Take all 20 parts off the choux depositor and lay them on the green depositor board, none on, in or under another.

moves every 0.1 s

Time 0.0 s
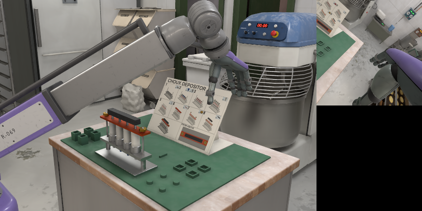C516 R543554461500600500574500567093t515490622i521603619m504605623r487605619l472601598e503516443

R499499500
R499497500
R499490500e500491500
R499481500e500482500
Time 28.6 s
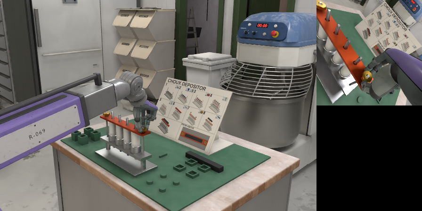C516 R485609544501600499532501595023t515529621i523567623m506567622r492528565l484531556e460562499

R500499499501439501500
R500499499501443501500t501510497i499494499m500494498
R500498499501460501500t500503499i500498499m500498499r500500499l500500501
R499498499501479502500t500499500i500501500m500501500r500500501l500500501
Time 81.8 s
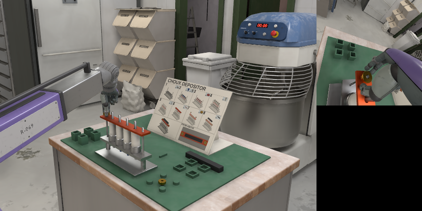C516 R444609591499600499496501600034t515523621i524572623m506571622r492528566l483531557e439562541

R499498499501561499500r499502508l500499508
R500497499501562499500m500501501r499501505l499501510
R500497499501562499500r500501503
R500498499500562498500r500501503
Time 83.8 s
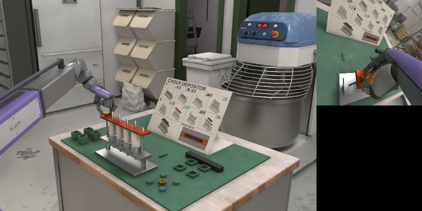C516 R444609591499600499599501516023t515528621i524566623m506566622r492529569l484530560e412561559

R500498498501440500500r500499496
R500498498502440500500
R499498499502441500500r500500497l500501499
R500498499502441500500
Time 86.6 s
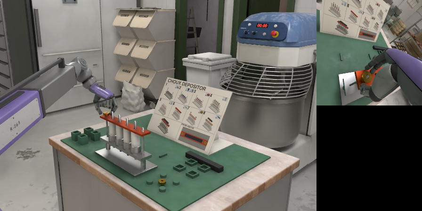C516 R444609591499600501599501486034t515523621i524572623m506572623r491531578l482532570e412561566

R500498499499551499500m500496500
R500498499498531499500t499503500i500497500m500496500
R500499498499516500500t499502500i500497500
R500499499499509500500t500503500
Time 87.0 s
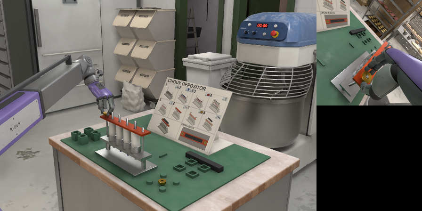C516 R444609591500600501580500440026t515526621i524569623m506567623r491532578l482532570e415561580

R500499499500494500500t500501500i500501500
R500499499500469500500t501506499i499499500m500497499r500499497l501500499
R500498498500449500500t501512497i499495499m500493498r500499496l501499496
R500498498500440500500t501514496i499494499m500492497r500499496l502499496
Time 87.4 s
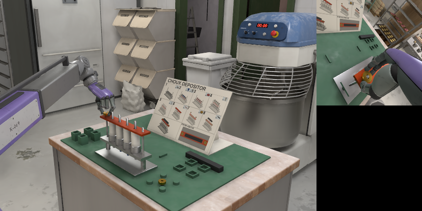C516 R444609592500600500591500459025t516528621i524568623m506567623r491531577l482532569e412561572

R500498498501438500500t500515495i499493498m500491497r500499496l502499496
R500498498501438500500i499493499m500491497r500499496l502500496
R500498498501438500500t499514495r500499496l501499496
R500498498502438500500r500499496l501499496
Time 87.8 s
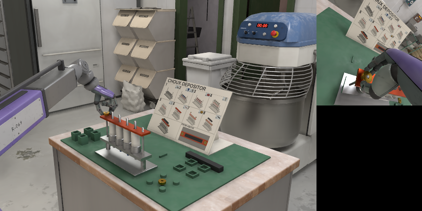C516 R444609591499600498587502549023t517529621i523567623m506567623r492530572l484531563e416561551

R500498498502438500500r500499496l500499496
R500498498502439500500t499514496r500499496
R500498499502439500500r500499496l500500498
R501498499502439501500m500490497r500500496l500501498
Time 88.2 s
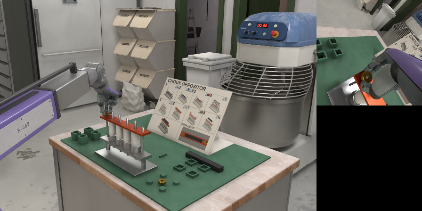C516 R444609591501600499522501598023t516529621i523567623m506567623r492528568l483530559e432561540

R501498499501439501500
R501499499501438501500r500500497
R500498499501449502500t500508498i500497499m500495498r500500499
R500498499501469502500t500501500i500501500m500501500r500500501l500499501
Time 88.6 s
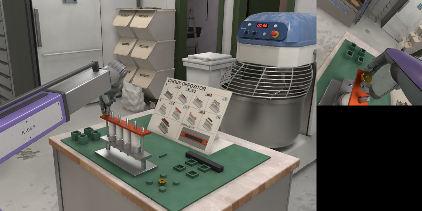C516 R444609591501600500446500584023t516528622i523566623m506566623r492529565l483531557e450561547

R500498499500486501500t500500499
R500498499500493501500t499500499i500501500m500502500
R500499499500495501500i500501500
R500499499500495501500t499500500i500502500m500502500
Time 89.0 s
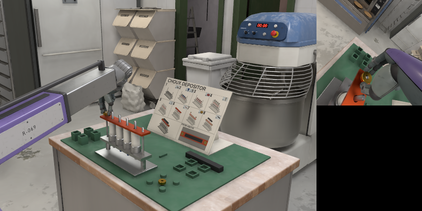C516 R444608592500600501434499575027t516526621i523568623m506568623r492529567l483530558e454561550

R500499498499509500500t500497500i500504500m500504500
R500499498499533500500t500496500
R499499498500553500500t500497500
R499498498501561500500t500499500m500502500r500500501l500500502
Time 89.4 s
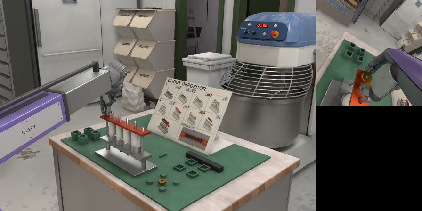C516 R444609591499600499465501594034t515522621i523572623m506572623r492529567l483530558e447561544

R499498498501562499500i500501500r500501504l500501505
R499498499500562499500r500501506
R499498499500561499500r499502505l500501508
R500497499501562499500r499502506
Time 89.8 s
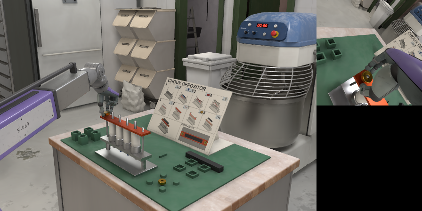C516 R444609591498600499546502589035t515522621i524573623m506573623r492530573l483531563e427561542

R500497499501562498500r500501503l500501503
R500498500500562498500r500501503l500501502
R500498500499562498500l500501502
R500498500499562499500l500501504
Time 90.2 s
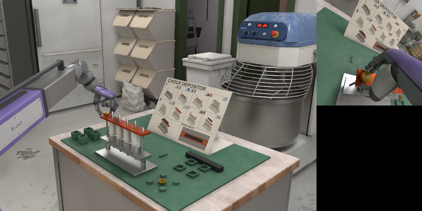C516 R444609591499600501597501526035t515522621i524573623m506573623r491531577l482532568e413561556

R500498499499563499500t500503500i500498500m500496500
R500499499499563499500t500504500i500497500m500495500
R500499499499549499500i500497500m500495500
R500498499499527500500t500503500i500497500m500496500
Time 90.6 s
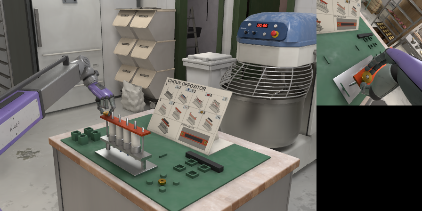C516 R444609592500600501586501449028t516526621i523570623m506569623r491532578l482532570e413561577

Rt499503500i500497500
R500498498499502500500t500499500i500501500m500499499
Rt500504499i500499500m500497499r500499498l500500499
Rt500506499m500496499r500499496l501499497
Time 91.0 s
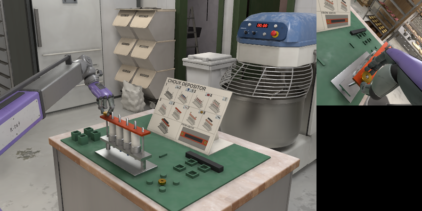C516 R444608591500600500582500442026t515526622i524569623m506567623r491532578l482532570e414561579

R500498499500496500500l501499496
R500499499500477500500t500506499i500498500m500495499r500499496l501499496
R500499498500457500500t500508498i500497499m500494498r500499496l501499496
R500499498501444500500t501509497i499496499m500493498r500499496l501500496
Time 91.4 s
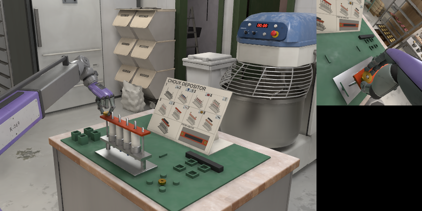C516 R444609591500600500595500467024t516528622i524567623m506566623r492530573l483531564e412561572

R500499499501441500500t501511496i499496499r500499496l501500496
R500499499501441500500t500513496i499495499m500492497r500499496l501500496
R500499499501441500500t500514496i500494499m500491497r500499496l501500497
R500499499501440500500r500499496l500500497
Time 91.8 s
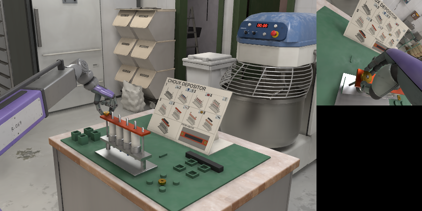C516 R444609591499600499589501545023t516529621i523567622m506566623r492529569l484531559e415561552

R500499498502440500500i499494499r500500496
R500499498502441501500r500500496
R500499499502441501500
R500499499501441501500
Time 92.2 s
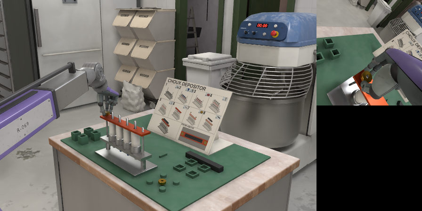C516 R444609591500600499530501596022t515529621i523567623m506566623r492529565l483531557e430561541

R500499499501440501500
R500499499501440501500
R500498499501443502500t501510497i500496499m500493497r500500498
R500498499500460502500t500504499i500499500m500498499r500500499
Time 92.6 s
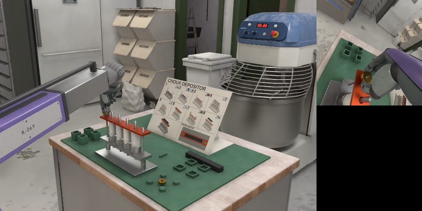C516 R444608591501600500453500588023t515528622i523566623m506566623r492529565l483531557e449561546

R499498499500479502500t500500499i500501500m500501500r500500501
R499498498500491501500t499500500r500500501
R499499498500494501500i500501500m500502500r500500499
R500499498500495501500t499500500i500502500r500500499
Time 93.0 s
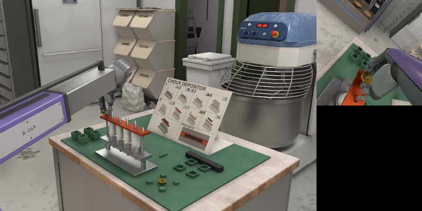C516 R444608591500600501435500576026t515526622i523567623m506567623r492529566l483531557e453561550

R500499499500500500500t500498499i500504500m500503500
R500499499499521500500t500496499i500504500m500504500
R500499499499544500500i500502500
R500498497500557500500t500498500m500503500r500500502l500500502
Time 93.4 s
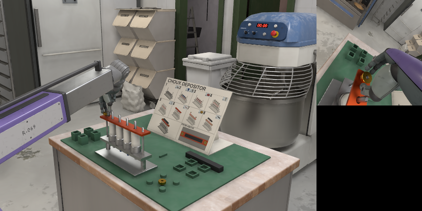C516 R444609592500600499456501590033t515523621i523571623m506571623r492529566l483531557e449561546

R499498498501561499500i500501500r499501506l500500505
R499498498501562499500t500500501l499501509
R499498499501561499500r500500505l499501508
R500498499501561499500r500500504l500501504
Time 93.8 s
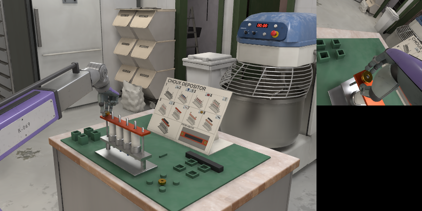C516 R444609591499600499536501593035t515522622i523572623m506573623r492529573l482531565e429561541

R500498500501562499500i500501500r500501503l500501502
R500498499500562498500r500501502l500501502
R500497499499562498500r500501502l500501502
R500498499499562499500r500501502l500501504
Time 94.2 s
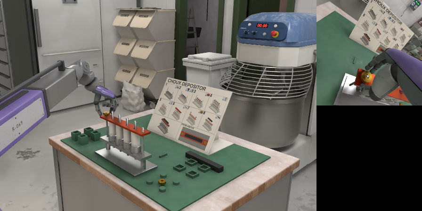C516 R444609591499600500593501537036t515522622i524573623m506573623r492530576l482532567e415561553

R500498500499563499500t500502500m501498500
R500498500499562499500t500505500i500497500m501495500
R500498499499558499500t500505500m500495500
R500498499499541499500t500505500m500495500
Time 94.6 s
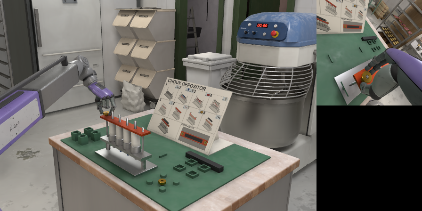C516 R444608591499600501594501465030t515525622i524572623m507570623r492531578l482533570e413561575

R500499499499522500500i500497500
R500499498499511500500t500499500m500499500
R500498498499504500500t500499500i500497501
R500498499499482500500t500503499i500501500m500498499
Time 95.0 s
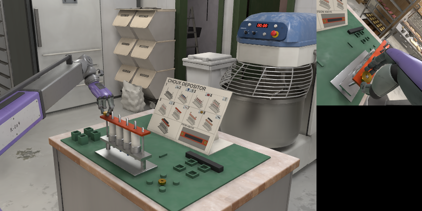C516 R444608591500600500579500438026t515526622i524568623m506567623r492531578l482533570e415561581

R500499499500458500500t501510497i500498499m500494498r500500498l501499499
R500499498500443500500t502516495i499495498m500492497r500499496l501499496
R500498498501439500500t501513496l502499496
R500498498501438500500t500514496m499491497r500499496l502499496
